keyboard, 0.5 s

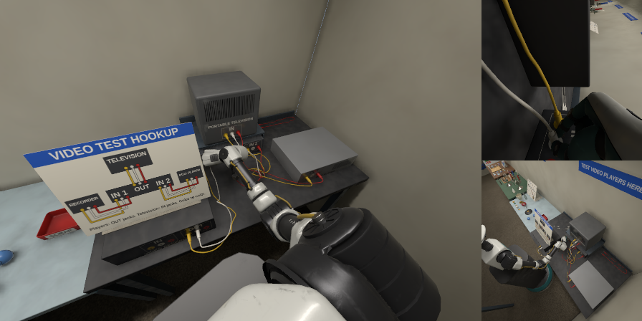R -163 617 580, -32 69 65, -93 -11 -34, 0, tips 15 39 124, 17 57 125, 7 45 63, -11 43 56, -22 42 51. Base. Head -38 45. Camera 669, 1 72 69, 100 -1 0

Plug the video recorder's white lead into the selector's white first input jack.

> d2 s6 thumb 2 -3 2 index 0 2 1
